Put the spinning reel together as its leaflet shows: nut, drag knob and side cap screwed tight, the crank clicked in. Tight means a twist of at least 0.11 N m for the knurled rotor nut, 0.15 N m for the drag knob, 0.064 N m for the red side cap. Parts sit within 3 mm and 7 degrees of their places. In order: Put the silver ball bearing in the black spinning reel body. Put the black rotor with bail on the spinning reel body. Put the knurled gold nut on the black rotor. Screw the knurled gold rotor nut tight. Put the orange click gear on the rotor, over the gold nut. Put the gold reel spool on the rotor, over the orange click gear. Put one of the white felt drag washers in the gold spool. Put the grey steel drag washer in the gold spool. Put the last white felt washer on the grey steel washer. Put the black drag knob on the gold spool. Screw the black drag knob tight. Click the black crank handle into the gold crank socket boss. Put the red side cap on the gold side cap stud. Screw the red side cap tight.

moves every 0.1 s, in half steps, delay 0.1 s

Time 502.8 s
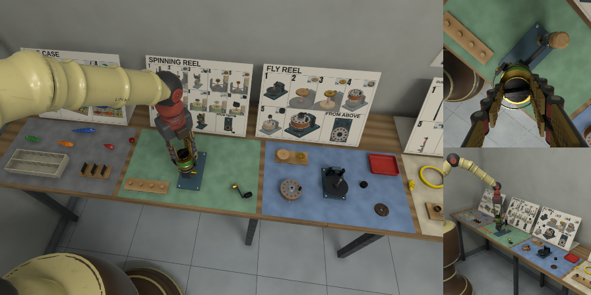C556 R462681366499600500584501554040e413551295

R499498498502606499500
R499498498500578500500
R499498496500544500500
R499496496499510498500
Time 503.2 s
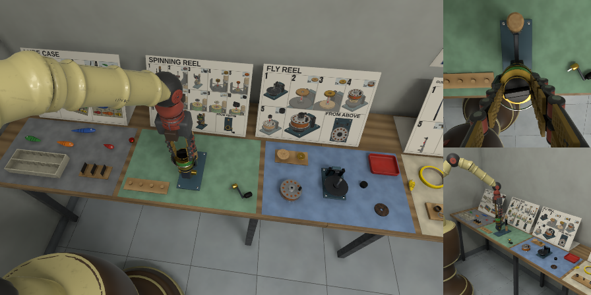C556 R462681366499600500599501485044e413551295

R497496497499480498500
R497496499500440500500
R499496498500406500500
R499496498500392500500
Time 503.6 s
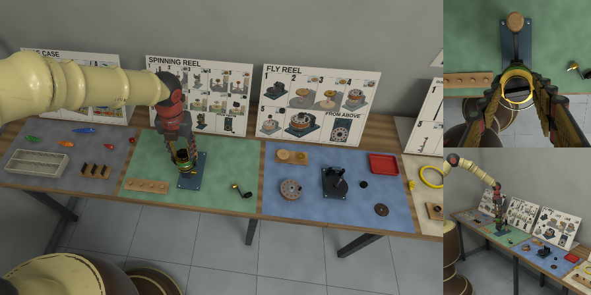C556 R462681366500600500600500498048e412551295

R499496496500390500500
R497496497500390500500
R499496496500390500500
R497496499500388500500
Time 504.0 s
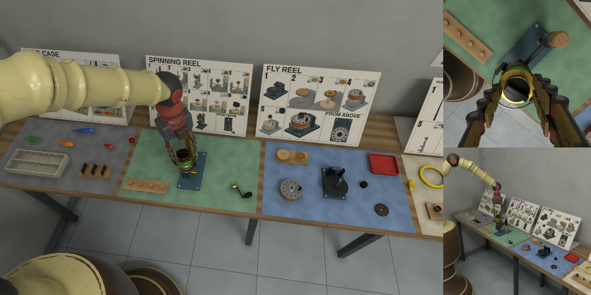C556 R462681366500600500572500570048e412551295

R499498498500388500500
R499498498499390498500
R499496496499390498500
R497496497500390500500
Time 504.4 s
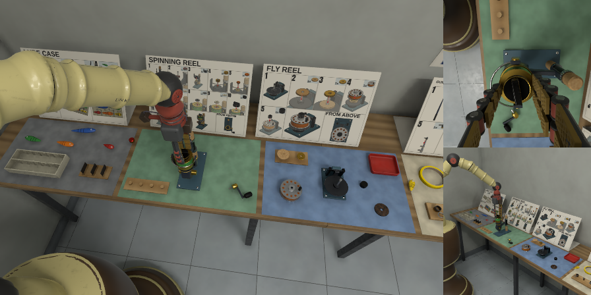C556 R463681366500600500499500600048e412551295

R497496499500390500500
R499498498500390500500
R499496498500390500500
R499496498500390500500
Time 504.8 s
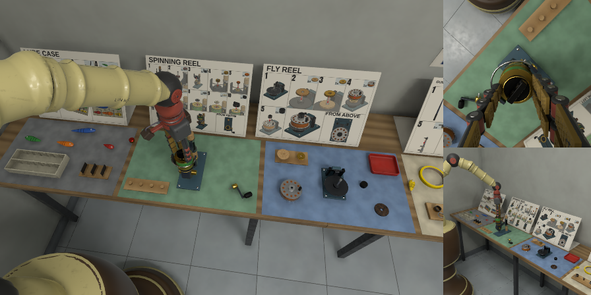C556 R462681366500600500428500569048e412551295

R499496498499390498500
R499496496499390498500
R497496497500390500500
R497496499500390500500
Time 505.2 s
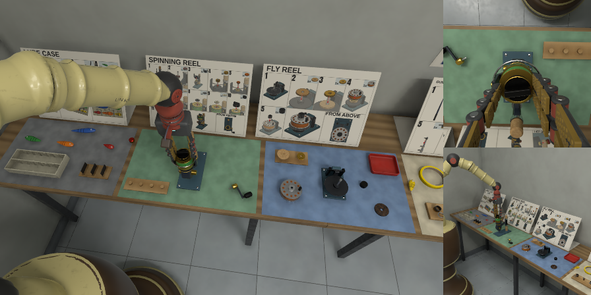C556 R463681366500600500400500496048e412551295

R499498498500388500500
R499496498500388500500
R499496498502390499500
R497496499501390497500
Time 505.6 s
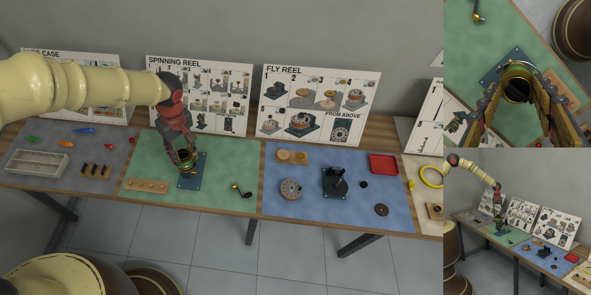C556 R463681366499600500434499425048e412551295

R497496497499390498485
R497496497499390498500
R499496498500396500500
R499496498500422500500
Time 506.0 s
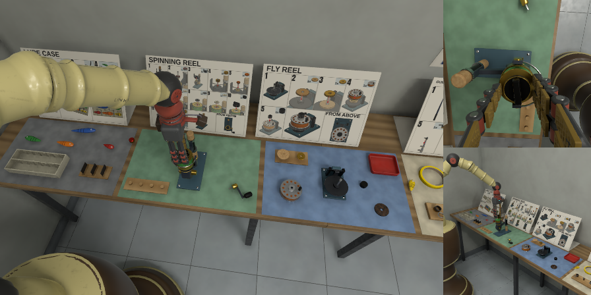C556 R462681366500600500508500400048e412551295

R499496498500454500500
R499498498500480500500
Re505492509
hold
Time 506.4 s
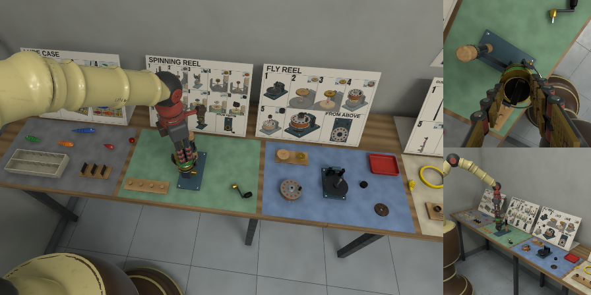C556 R463681366500600500546500411040e412551295

hold
R497498497500500500490
hold
hold
R499498496500512500500
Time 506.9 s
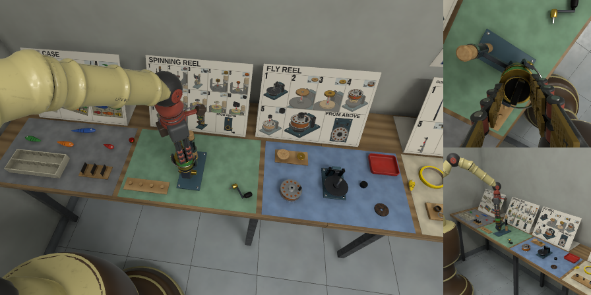C556 R463681366500600500546500411040e412551295

R499498496500530500500
R499498496500560500500
R499498496500588500500
R497498497502604499500
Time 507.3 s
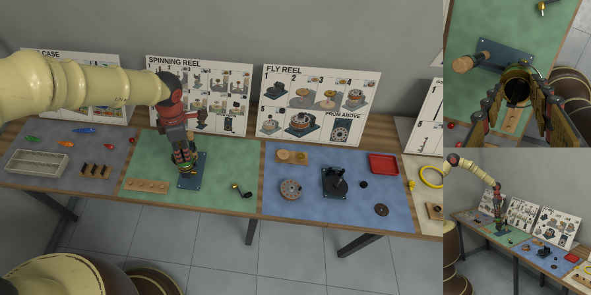C556 R463681366500600500517500401040e412551295

R497498497502606499500
R497498499501606502500
R497498499501606502500
R497498499501608502500
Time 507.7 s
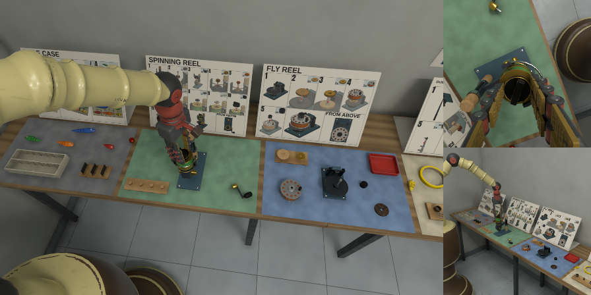C556 R463681366500600500443500417040e412551295

R497498499500608500500
R497498499500606500500
R499498498503606501500
R499498498503608501500
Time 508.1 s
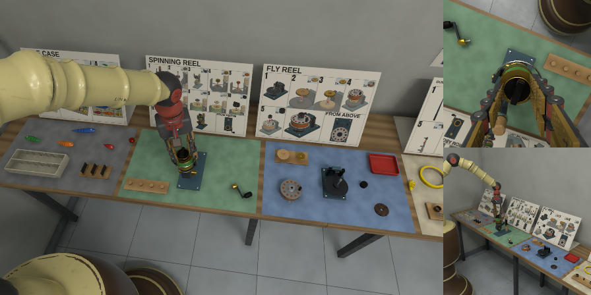C556 R462681366500600499402500481040e412551295

R499498498503602501500
R499498498501574502500
R500498500500544500500
R500498500500520500500
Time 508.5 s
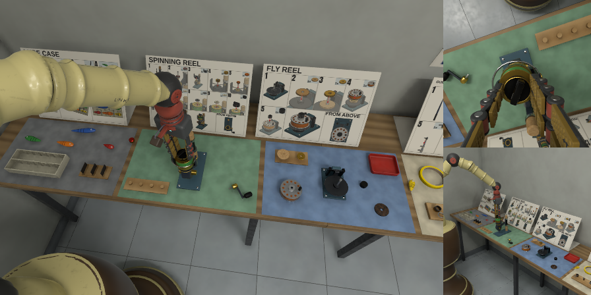C556 R462681366500600500409500542040e412551295

R499498498502508499500
hold
hold
R500498500500522500500
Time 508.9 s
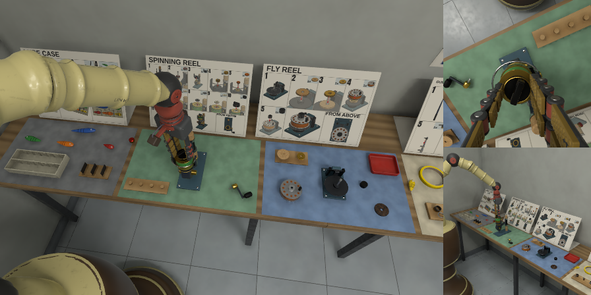C556 R462681366500600500412500548040e412551295

R500498500500544500500
R499498498502556499500
R499498498502558499500
R499498498502558499500
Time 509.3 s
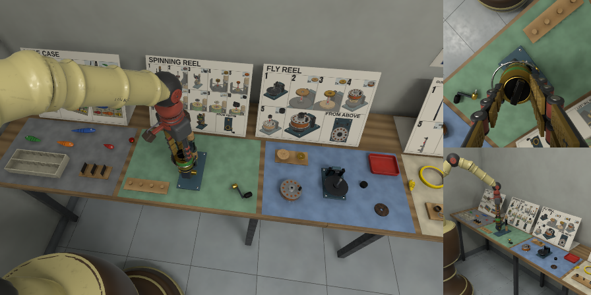C556 R462681366500600500431500573040e412551295

R499498498503556501500
R499498498503556501500
R499496498502558499500
R499496498502558499500
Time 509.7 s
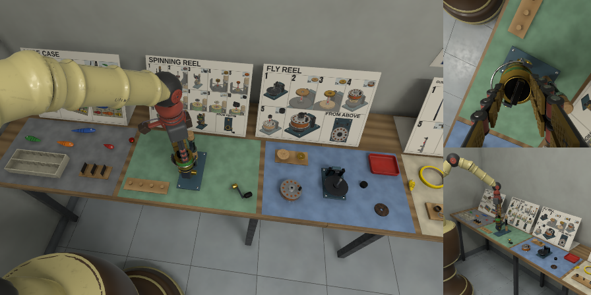C556 R462681366500600500466500594040e412551295

R499496498502558499500
R499496498500558500500
R499498498500554500500
R497496499500486500500
